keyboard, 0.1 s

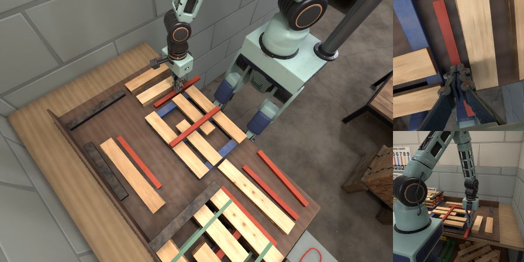R -21 669 500, 0 100 0, -67 0 75, 0. Base. Camera 1535, 8 91 42, 100 -8 0

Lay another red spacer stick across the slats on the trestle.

> d4 f1 w4
